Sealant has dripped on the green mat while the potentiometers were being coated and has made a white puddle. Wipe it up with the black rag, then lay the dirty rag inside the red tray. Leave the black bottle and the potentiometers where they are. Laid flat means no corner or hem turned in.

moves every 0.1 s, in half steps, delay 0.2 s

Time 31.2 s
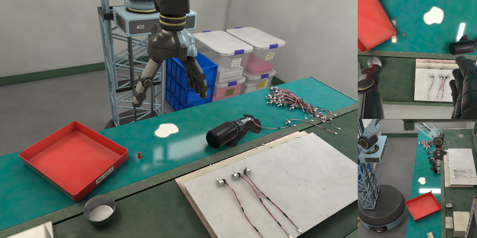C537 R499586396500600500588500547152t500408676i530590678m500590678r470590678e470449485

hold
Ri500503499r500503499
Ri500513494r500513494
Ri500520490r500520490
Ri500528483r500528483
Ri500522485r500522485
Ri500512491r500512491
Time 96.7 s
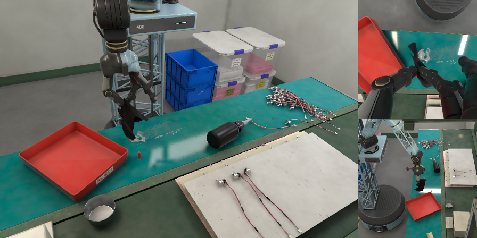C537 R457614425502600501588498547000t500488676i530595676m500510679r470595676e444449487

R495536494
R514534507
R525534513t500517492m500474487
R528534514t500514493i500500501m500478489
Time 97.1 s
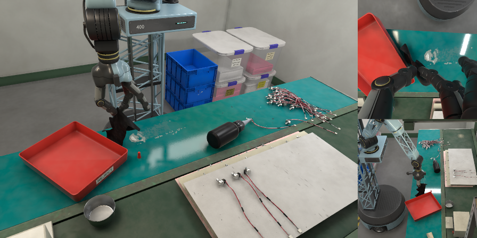C537 R456622423502600501588498547000t500488676i530595676m500510679r470595676e442454481

R526534514
R527532516
R526532514i500499500
R528532514
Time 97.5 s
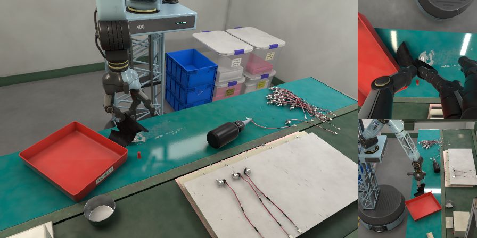C537 R462630426502600501588498547000t500488676i530595677m500510679r470595676e447457476

R526534514
R526532514
R527532516
R526532514
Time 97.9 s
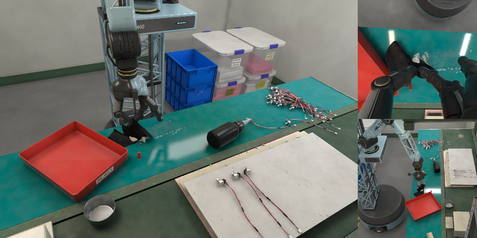C537 R467637429502600501588498547000t500488676i530594676m500510679r470595676e452461471

R529532515
R529528515
R528520514
R523512512
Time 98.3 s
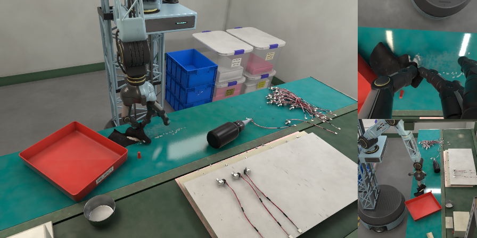C537 R474644432502600501588498547000t500488676i530594676m500510679r470595676e459465467

R520506511
R520504511
R520502511
R520500511
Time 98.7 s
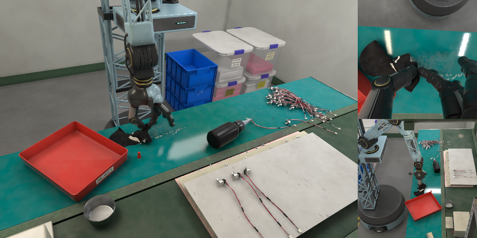C537 R478646434502600501588498547000t500488676i530594676m500510679r470595676e464466466

R520500511
R520500511
R520500511
R520498511
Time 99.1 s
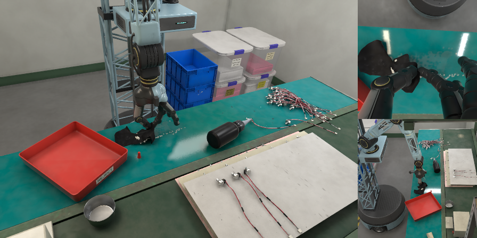C537 R483646437502600501588498547000t500488676i530594676m500510679r470595676e468466467

R520498511
R520500511
R520500511
R520500511
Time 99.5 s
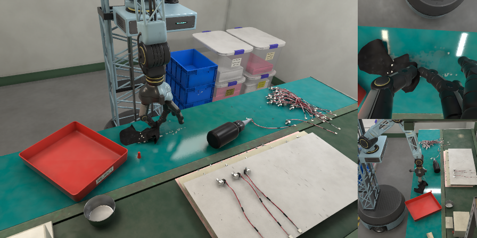C537 R488646439502600501588498547000t500488676i530594676m500510679r470595676e472465467

R520500511
R520500511
R519498509
R520498511
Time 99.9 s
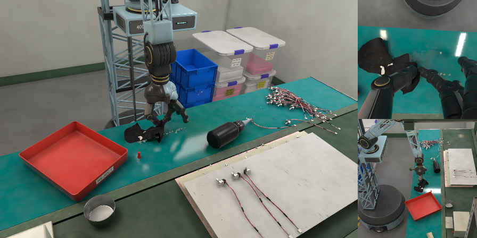C537 R492646441502600501588498547000t500488676i530594676m500510679r470595676e476465468

R520500511
R520500511
R522500510
R520500511
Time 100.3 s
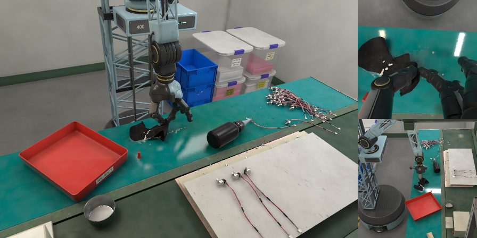C537 R496646443502600501588498547000t500488676i530594676m500510679r470595676e480465469

R520500511
R520498511
R520498511
R520500511
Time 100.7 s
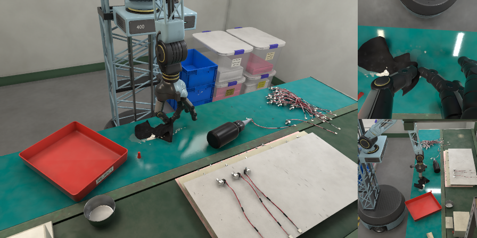C537 R501646446502600501588498547000t500488676i530594676m500510679r470595676e484465470

R520500511
R520500511
R520498511
R519498509
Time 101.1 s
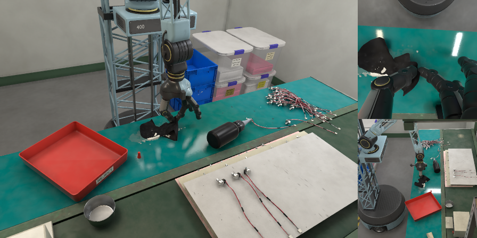C537 R505646448502600501588498547000t500488676i530594676m500510679r470595676e488464471

R519494509
R519492509
R518486510e516488517
R515480509
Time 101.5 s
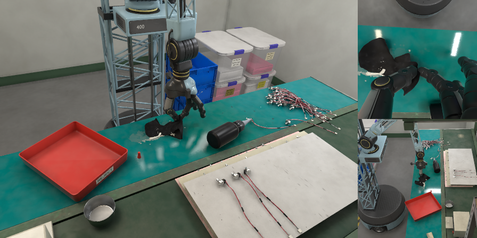C537 R510644450502600501588498547000t500488676i530594676m500510679r470595676e491463473

R514472507
R511466504
R506464504
R504464505
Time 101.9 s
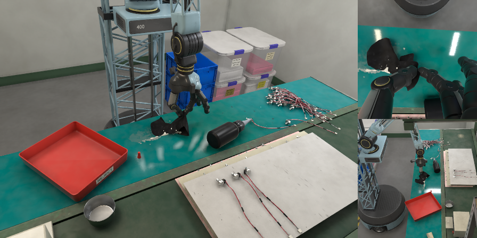C537 R513639451502600500588498547000t500488676i530594676m500510679r470595676e492459478

R502464504
R501464502
R497460499
R497456497
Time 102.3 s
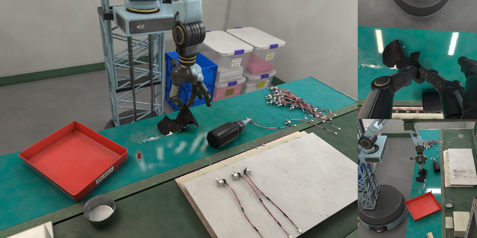C537 R513631452502600500588498547000t500488676i530594676m500510679r470595676e489453484

R495456498
R493456499
R492456497
R492456497
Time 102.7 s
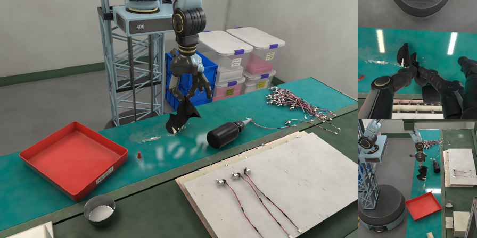C537 R512620452502600500588498547000t500488676i530594676m500510679r470595676e484446491

R492458497
R492462497
R495478498
hold
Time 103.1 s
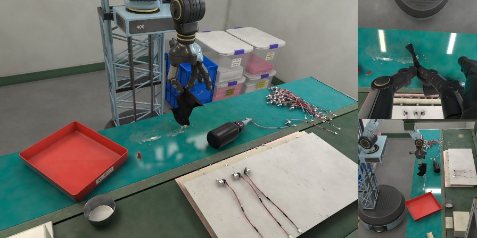C537 R510612451502600500588498547000t500488676i530594676m500510679r470595676e479441498

hold
hold
hold
hold
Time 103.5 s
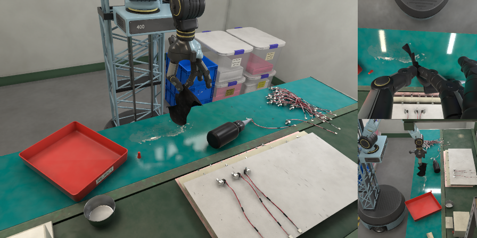C537 R510611451502600501588498547000t500488676i530594676m500510679r470595676e479441498

hold
hold
hold
hold
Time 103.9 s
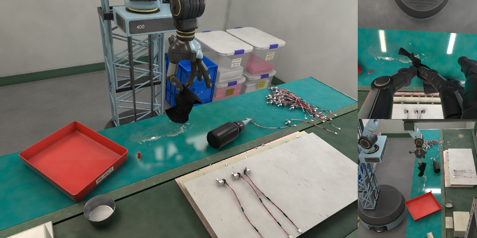C537 R510611451502600501588498547000t500488676i530594676m500510679r470595676e479441498

hold
R524506505
R549514511
R563518513
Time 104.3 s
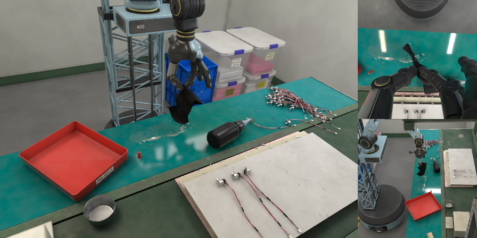C537 R512612452502600501588498547000t500488676i530594676m500510679r470595676e480441498

R560520512
R542530505t500516493m500476488
R519538494500500500500t500515494m500478490
R494540487
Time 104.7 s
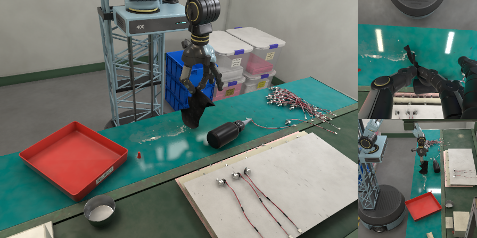C537 R524617454501600501588498547000t500488676i530594676m500510679r470595676e489445495

R478536486
R471536485
R470536483
R470534483
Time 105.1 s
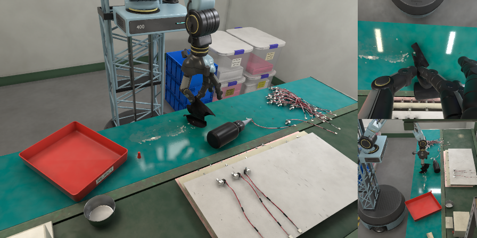C537 R521625451502600501588498547000t500488677i530594676m500510679r470595676e490451487

R470534483
R471534485
R471536485
R471534485
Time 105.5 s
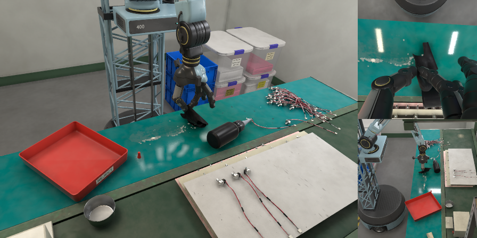C537 R515633447502600501588498547000t500488677i530594676m500510679r470595676e489456480

R471534485
R470534483
R468532484
R470526483
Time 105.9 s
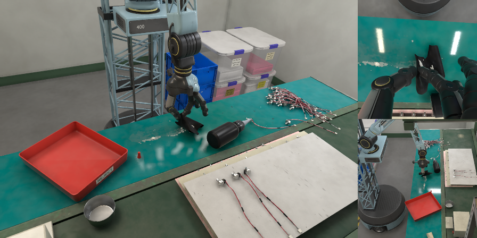C537 R508641443502600501588498547000t500488677i530594676m500510679r470595676e486462473

R471518485
R474510486
R475506487
R475504489
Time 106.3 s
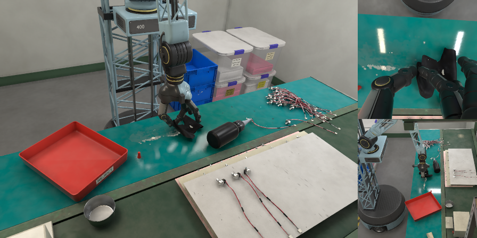C537 R502645440502600501588498547000t500488677i530594676m500510679r470595676e482466469

R477502488
R477500488
R477498488
R477498488
